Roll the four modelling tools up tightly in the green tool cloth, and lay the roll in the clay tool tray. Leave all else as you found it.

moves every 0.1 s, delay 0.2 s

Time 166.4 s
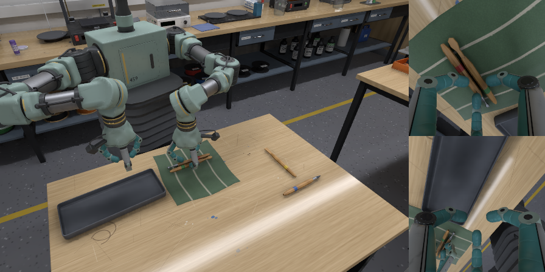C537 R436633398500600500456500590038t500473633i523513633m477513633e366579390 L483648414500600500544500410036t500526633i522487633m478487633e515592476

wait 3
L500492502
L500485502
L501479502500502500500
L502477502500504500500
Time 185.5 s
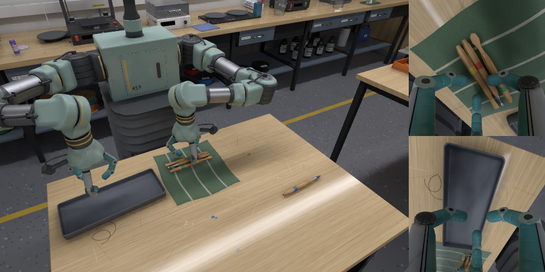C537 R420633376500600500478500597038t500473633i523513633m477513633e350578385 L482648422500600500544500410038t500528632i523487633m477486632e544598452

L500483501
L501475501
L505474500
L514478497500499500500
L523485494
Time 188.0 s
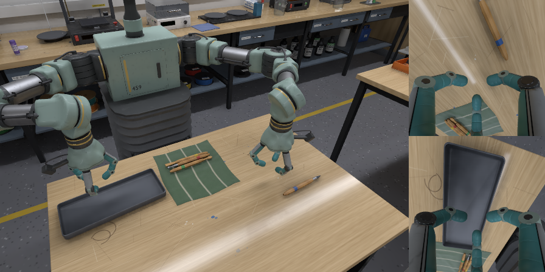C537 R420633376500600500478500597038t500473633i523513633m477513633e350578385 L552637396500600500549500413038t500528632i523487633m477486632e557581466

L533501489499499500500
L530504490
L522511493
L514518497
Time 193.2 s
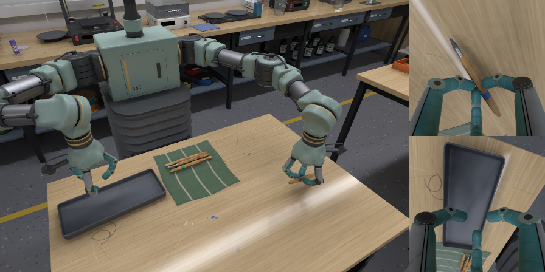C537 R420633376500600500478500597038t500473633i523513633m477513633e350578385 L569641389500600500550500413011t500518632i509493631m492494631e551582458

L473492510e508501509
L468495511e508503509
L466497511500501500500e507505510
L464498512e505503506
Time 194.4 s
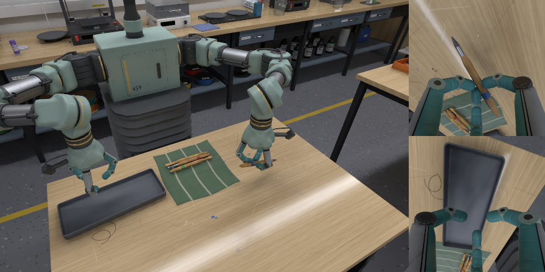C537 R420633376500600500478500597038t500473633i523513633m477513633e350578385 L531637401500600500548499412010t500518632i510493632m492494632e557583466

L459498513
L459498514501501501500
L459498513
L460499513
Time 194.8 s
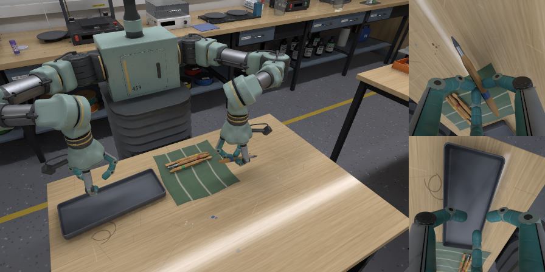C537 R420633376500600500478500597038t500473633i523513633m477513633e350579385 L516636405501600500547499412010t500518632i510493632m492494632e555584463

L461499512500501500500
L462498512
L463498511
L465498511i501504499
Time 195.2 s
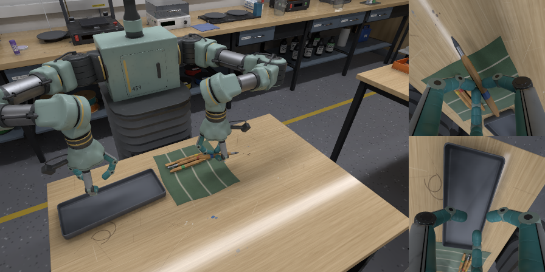C537 R420633376500600500478500597038t500473633i523513633m477513633e350579385 L501636409501600500546500411010t500518632i510493632m492494632e551585458

L468499511500501501500
L469499511
L472502510
L477506509e486512488
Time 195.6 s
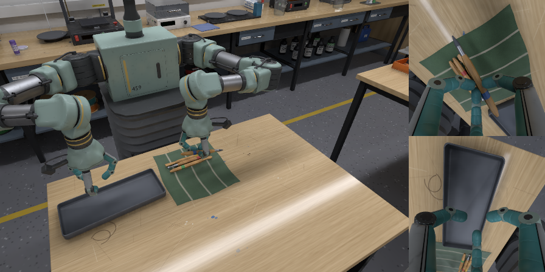C537 R420633376500600500478500597038t500473633i523513633m477513633e350579385 L488636413500600500545500411011t500518632i510494632m492494632e545586453

L484512506
L492516504
L498514502500501500500
L501508502
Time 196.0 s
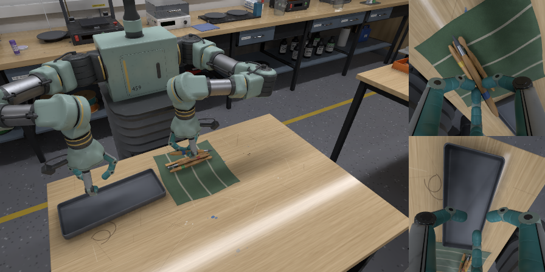C537 R420633376500600500478500597038t500473633i523513633m477513633e350579385 L481640415500600500545500411011t500518632i510494632m492494632e542591449

hold
hold
hold
hold
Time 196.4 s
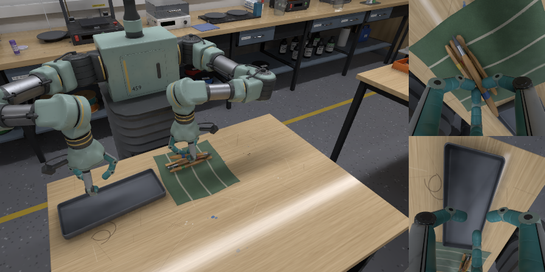C537 R420633376500600500478500597038t500473633i523513633m477513633e350579385 L481643415500600500544500410011t500518632i510494632m492494632e542592449

hold
L501499500
hold
hold
hold
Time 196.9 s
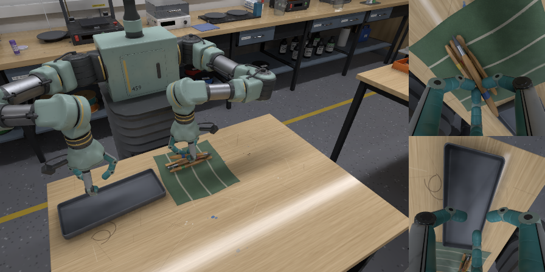C537 R420633376500600500478500597038t500473633i523513633m477513633e350579385 L482643415500600500544500410011t500518632i510494632m492494632e542592449

L500499503500499500500
L500500504500498500500
L499501506500497500500
L498502507499497500500
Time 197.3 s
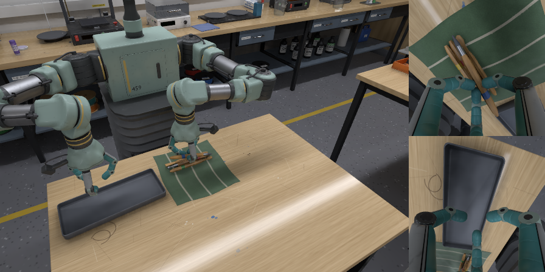C537 R420633376500600500478500597038t500473633i523513633m477513633e350579385 L481643415500600500545500411011t500518632i510494632m492494632e542593449

L498503508500497500500
L498504508500497500500
L499505506500497500500i497502498m502502497
L499506505
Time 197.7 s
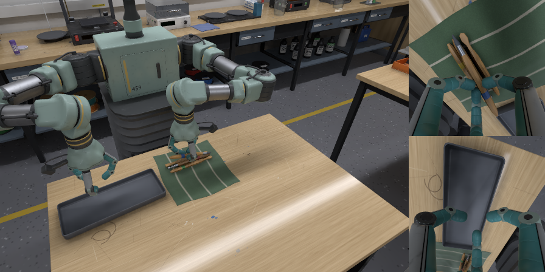C537 R420633376500600500478500597038t500473633i523513633m477513633e350579385 L481644417500600500548500412011t500518632i510494632m492494632e542594450

L499506504500499500500
L500506503
L500505501
L500504501
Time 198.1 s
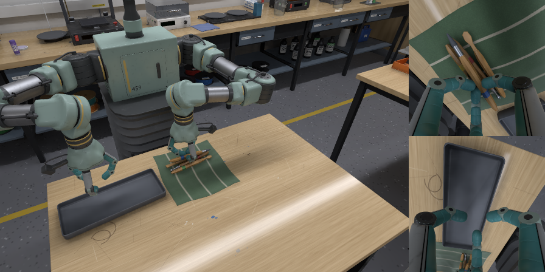C537 R420633376500600500478500597038t500473633i523513633m477513633e350579385 L480647419500600500550500414009t500518632i509494631m493494631e542596450

L500502501
hold
hold
hold
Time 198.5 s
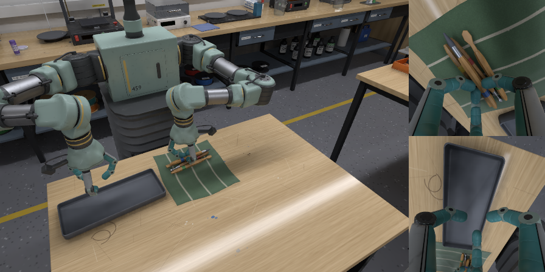C537 R420633376500600500478500597038t500473633i523513633m477513633e350579385 L480648419500600500550500414009t500518632i509494631m493494631e542597450

hold
L501499501500502500500
L500498501500503500500
L500498501500504500500
L500499502500504500500
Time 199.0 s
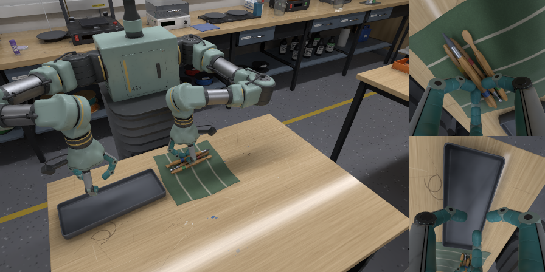C537 R420633376500600500478500597038t500473633i523513633m477513633e350579385 L480648419500600500549500413009t500518632i508493631m493494631e542597450

L501499502500505500500
L501499502499504500500
L500498501499503500500
hold
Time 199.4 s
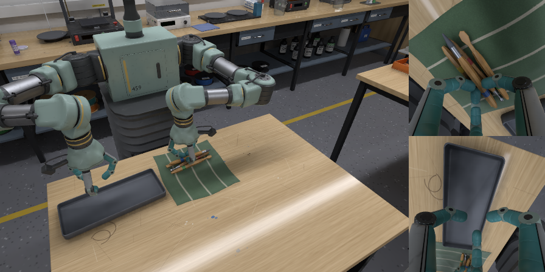C537 R420633376500600500478500597038t500473633i523513633m477513633e350579385 L480648419501600500544500410009t500517632i508493631m493494631e542596450

L500499501500501501500
hold
hold
hold
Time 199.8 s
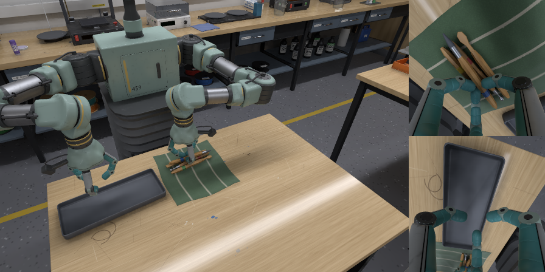C537 R420633376500600500478500597038t500473633i523513633m477513633e350579385 L480648419500600500542500409009t500517632i508493631m493493631e542597450

Lt500499499i500502499m499502499
Lt500505501i507498501m492498501
Lt500511502i515493502m483493502
Lt500512501i517491502m482491502
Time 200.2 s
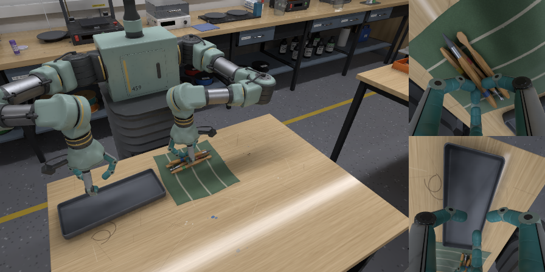C537 R420633376500600500478500597038t500473633i523513633m477513633e350579385 L480648419500600500542500409010t500518632i509493631m493493631e542597450

Lm487493501
hold
hold
hold
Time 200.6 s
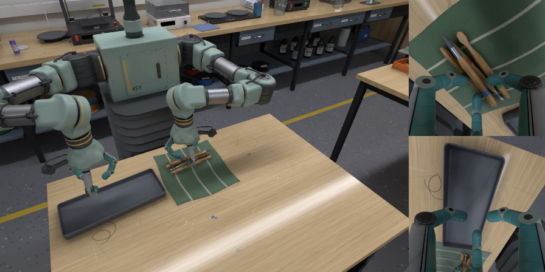C537 R420633376500600500478500597038t500473633i523513633m477513633e350579385 L480648419500600500542500409042t500530633i525485633m475486633e542597450

L501496502
L501494502
L501491501500499500500
L502490501
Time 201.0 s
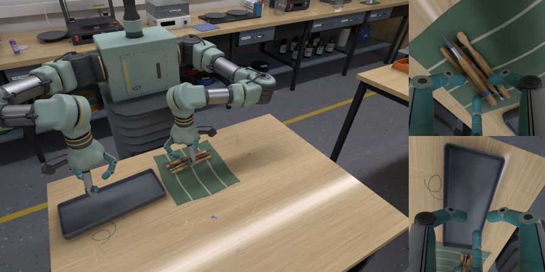C537 R420633376500600500478500597038t500473633i523513633m477513633e350579385 L480647419500600500542500409045t500531633i526484633m474485633e543596450

L502490501
L502490502500499500500
L501491502
L501492502500499500500
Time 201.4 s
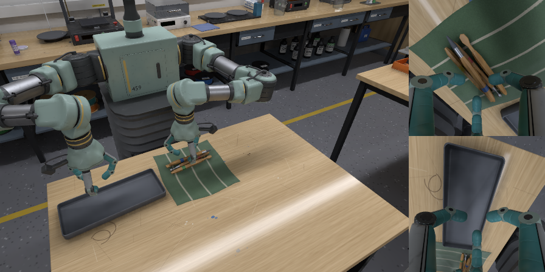C537 R420633376500600500478500597038t500473633i523513633m477513633e350579385 L481644419500600500543500410045t500531633i526484633m474485633e543594450

hold
L501497501
hold
hold
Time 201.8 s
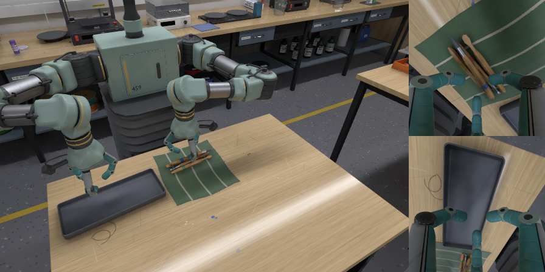C537 R420633376500600500478500597038t500473633i523513633m477513633e350579385 L481642419500600500544500410045t500531633i526484633m474485633e543593450

hold
Lt500502502i502499502m498499502
Lt500512509i511494509m489494510
Lt500530515i527485515m473484515
Lt500540512i536479512m464479512
Lt500534505i532481504m468481504
Lt500522499i520488499m480488499
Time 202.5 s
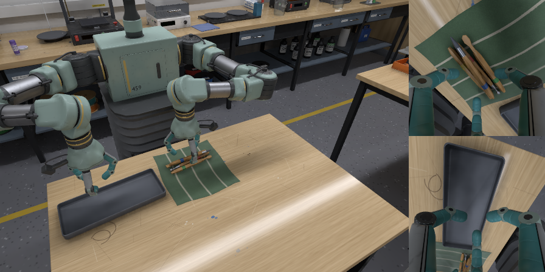C537 R420633376500600500478500597038t500473633i523513633m477513633e350579385 L481642419500600500544500410101t500559648i551471648m449471648e543593450

Lt500511498i509495498m491495498
hold
hold
L500500502t500488500i493504500m507504500
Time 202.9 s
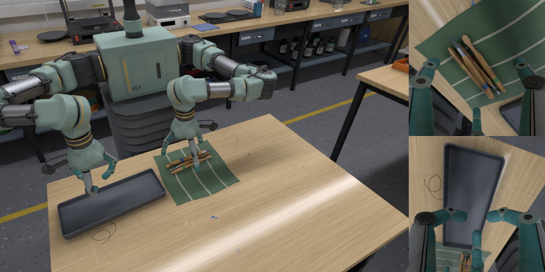C537 R420633376500600500478500597038t500473633i523513633m477513633e350579385 L481642419500600500544500410142t500581647i570459647m430459647e543593450

L500501502t500487500i490506500m511506500
L500503501t500489500i490506500m510506500
L501504501t500493499i491505499m509506499
L501504501t500495500i491506500m510506500
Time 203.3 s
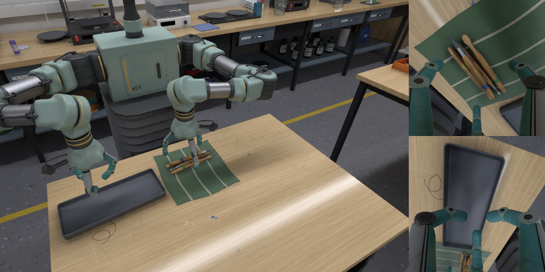C537 R420633376500600500478500597038t500473633i523513633m477513633e350579385 L481643419500600500544500410124t500569647i561465647m439465647e543593451

L501504502t500495500i492505500m504502500
L500503502t500495500i496503500m505503500
L500502502t500497500i499500500m501501500
Lt500501500i495503500m508504500
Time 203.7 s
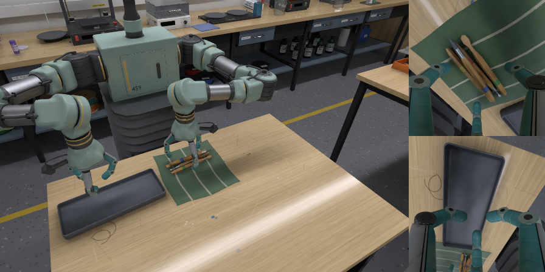C537 R420633376500600500478500597038t500473633i523513633m477513633e350579385 L481645419500600500544500410106t500562647i552470647m447469647e543594451

L500500501t500501500i499501500m502501500
hold
Lt500494500i495503500m504502500
Lt500496500i500499500m499499500
Li501499500
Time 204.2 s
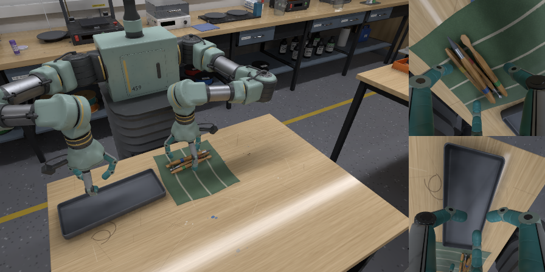C537 R420633376500600500478500597038t500473633i523513633m477513633e350579385 L481646419500600500544500410101t500562647i550472647m451472647e543595451

L500500502
L500503502
L500505502
L501505501
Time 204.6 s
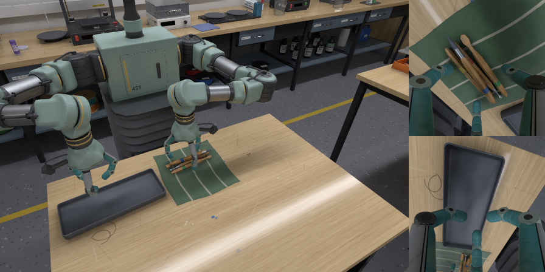C537 R420633376500600500478500597038t500473633i523513633m477513633e350579385 L481646419500600500544500410099t500558647i550471647m451471647e543595451

hold
hold
hold
Lt500496500i497502500m503502500
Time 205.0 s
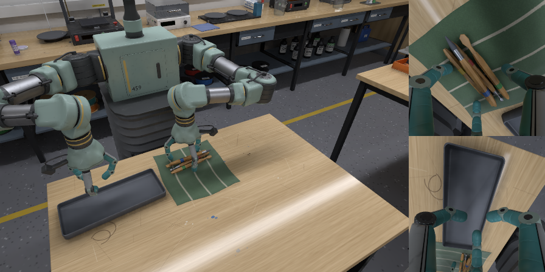C537 R420633376500600500478500597038t500473633i523513633m477513633e350579385 L481648419500600500544500410100t500558647i550471647m450471647e543596451

Lt500488500i490506500m510506500
Lm510506500
Lt500492500i490506500m510506500
Lt500493500i490506500m510506500
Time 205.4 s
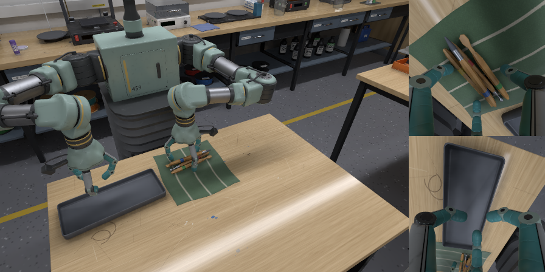C537 R420633376500600500478500597038t500473633i523513633m477513633e350579385 L481648419500600500544500410086t500551647i545474647m456474647e543596451

Lt500497500i498501500m501501500
Lt500496499i495503499m505503499
Lt500497500i497502500m503502500
Lt500495500i496502500
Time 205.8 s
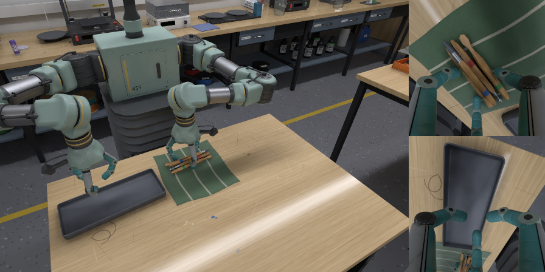C537 R420633376500600500478500597038t500473633i523513633m477513633e350579385 L481648419500600500544500410069t500544647i536479647m464479647e543596451

Lt500495500m502501500
Lt500497499i496502499m504502499
Lt500497499i495503499m505503499
Lt500497499i495503499m505503499
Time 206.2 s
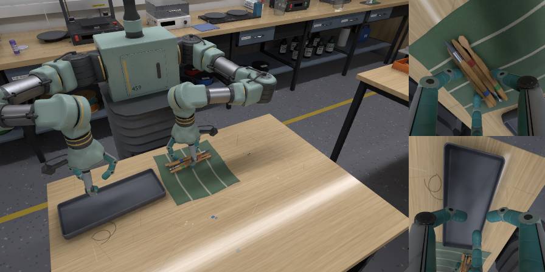C537 R420633376500600500478500597038t500473633i523513633m477513633e350579385 L481648419500600500544500410060t500538647i533481647m467481646e543596451

Lt500499501i502499501m498499501
Lt500500501
hold
hold
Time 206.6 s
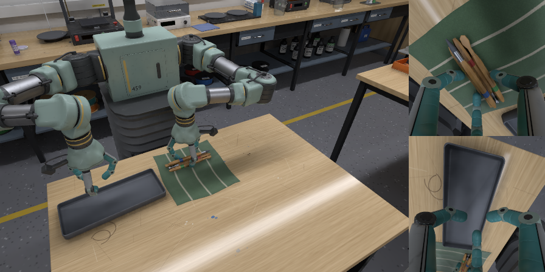C537 R420633376500600500478500597038t500473633i523513633m477513633e350579385 L481648419500600500544500410054t500536646i530482646m470483646e543596451

hold
hold
hold
hold
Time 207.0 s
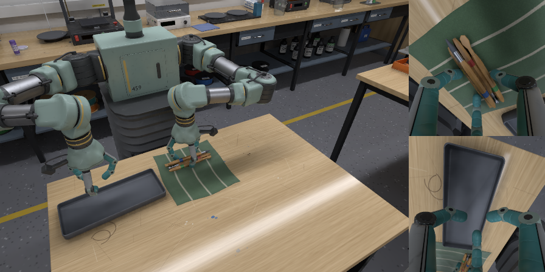C537 R420633376500600500478500597038t500473633i523513633m477513633e350579385 L481648419500600500544500410058t500537647i532481647m468481647e543596451

Lt500505500i504498500m496498500
Lt500507500i506497500m494497500
hold
hold
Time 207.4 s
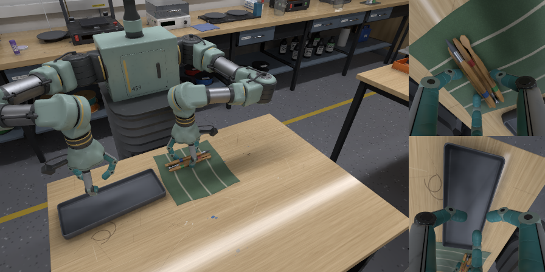C537 R420633376500600500478500597038t500473633i523513633m477513633e350579385 L481648419500600500544500410062t500539647i534480647m466480647e543596451

hold
hold
hold
hold
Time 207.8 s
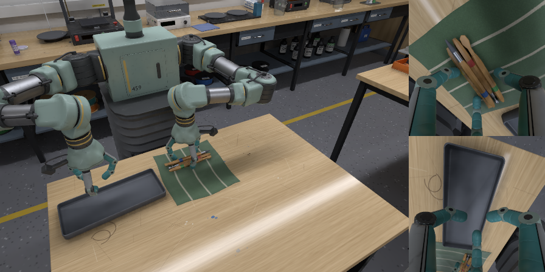C537 R420633376500600500478500597038t500473633i523513633m477513633e350579385 L481648419500600500544500410071t500544647i538478647m462478647e543596451

Rm499501500
Rt500494506i506503506m494504506
Rt500478514i520512514m479512514
Rt500459515i532519515m468519515
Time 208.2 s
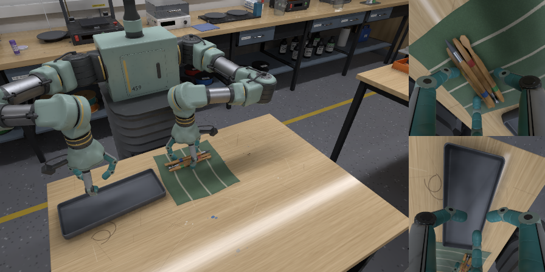C537 R420633376500600500478500597040t500472634i524514634m476514634e350579385 L481648419500600500544500410071t500544647i538478647m462478647e543596451

Rt500455508i537521508m463521508
Rt500471500
Rt500484497i518510497m483510497
Ri509505498
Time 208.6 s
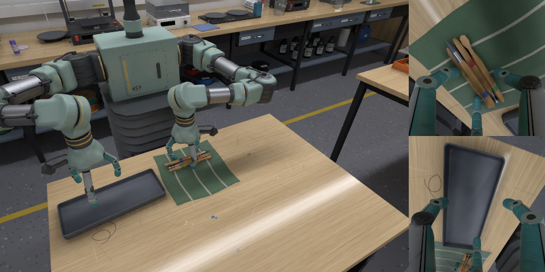C537 R420633376500600500478500597131t500425648i562536648m437536649e350579385 L481648419500600500544500410071t500544647i538478647m462478647e543596451

hold
Rt500503501i497498500m502498500
R503498505500497500500t500517500i489494500m510494500 L500496501
R506498509500493500500t500514500m510494500 L500493501
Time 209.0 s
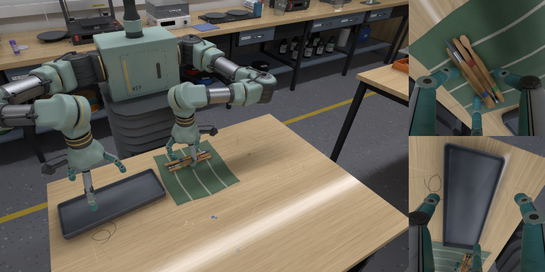C537 R420633376500600500478500597142t500419647i570540647m430540647e350579385 L481648419500600500544500410071t500544647i538478647m462478647e543596451

R510498512500490500500t500509499i490495500m509495500 L500490501
R512498514500489500500t500504500i490494500m509495500 L501489502
R513499515500487500500t500503500i490494500m510494500 L500488502
R514499517500486500500t500504500i490494500m510495500 L500487502
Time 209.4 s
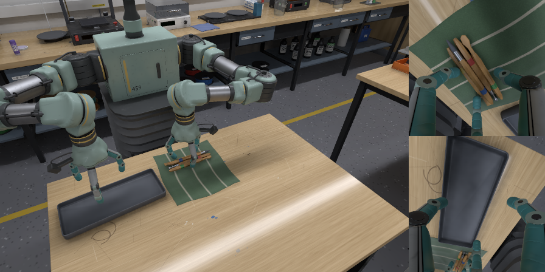C537 R423633380500600501467500594116t500434647i557533647m443533647e353578384 L481645419500600500544500410071t500544647i538478647m462478647e543594451

R515499518500485500500t500506500i490494500m510495500 L500485502
R516499520500484500500t500508500i490494500m510494500 L501485502
R517499520500483500500t500508500i490494500m510494500 L504486504500505500500
R518498520500483500500t500508500i491495500m509494500 L507489507500511500500
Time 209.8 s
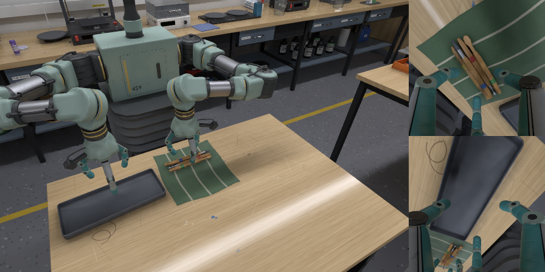C537 R428633386500600500450500586092t500441647i544526647m455526647e358577382 L481640419500600500544500410071t500544647i538478647m462478647e543591450

R518498521500482500500t500508500i496498500m504497500 L510492510500516500500
R519498521500482499500t500509500i497498500m504498500 L511496512500519500500
R519499522500481499500t500510500 L512499512500520500500
R520499522500481500500t500502499i494497499m506497499 L512499513500520500500e512499512
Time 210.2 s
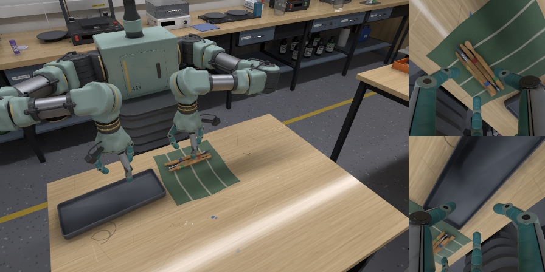C537 R435633393500600500431500572074t500451647i537521647m462521647e366576380 L484637422500600500527500404071t500544647i538478647m462478647e546587453

R519499522500481500500t500502500i499500500m501499500 L512499513500520500500
R519499522500481500500t500503499i497499499m502498499 L512500513500521500500
R518499522500481500500t500508499i495497499m506497499 L512500512500520500500
R518498522500481500500t500501500i501500500m499500500 L511500512500520500500
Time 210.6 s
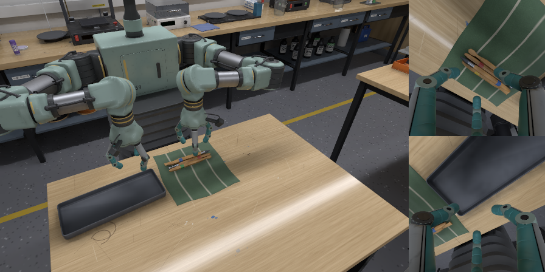C537 R442633401500600500415500553066t500456647i534520646m466520647e376575378 L489637426500600500501500400071t500544647i538478647m462478647e551586458

R518498521500481500500t500500501i503501501m497502501 L511499512500519500500
R518500521500482499500 L511500512500519500500
R518502519500482499500 L511499512500518500500
R517504518500483499500 L510500511500518500500
